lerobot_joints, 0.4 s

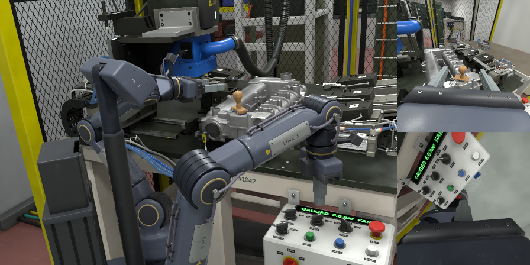R joints -42 14 -29 69 -13 103 11, 421 -202 936, 0 0 -100, 0 -100 0, 0. L joints -25 -27 32 99 -70 76 -124, 296 214 1148, 95 28 -14, 28 -96 0, 77. Torso joints 210. Camera -37 -945 1451, 22 91 -35, 96 -26 -9
{"right_j1.pos": -42.3, "right_j2.pos": 14.5, "right_j3.pos": -29.3, "right_j4.pos": 68.6, "right_j5.pos": -13.0, "right_j6.pos": 103.1, "right_j7.pos": 10.8, "right_grip.pos": 0, "left_j1.pos": -25.0, "left_j2.pos": -27.2, "left_j3.pos": 31.7, "left_j4.pos": 99.3, "left_j5.pos": -70.1, "left_j6.pos": 76.2, "left_j7.pos": -124.1, "left_grip.pos": 70, "t1.pos": 210.4}

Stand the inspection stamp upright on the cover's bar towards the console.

{"right_j1.pos": -42.3, "right_j2.pos": 14.5, "right_j3.pos": -29.3, "right_j4.pos": 68.6, "right_j5.pos": -13.0, "right_j6.pos": 103.1, "right_j7.pos": 10.9, "right_grip.pos": 0, "left_j1.pos": -24.8, "left_j2.pos": -27.1, "left_j3.pos": 33.5, "left_j4.pos": 98.1, "left_j5.pos": -69.7, "left_j6.pos": 78.1, "left_j7.pos": -124.5, "left_grip.pos": 70, "t1.pos": 210.4}
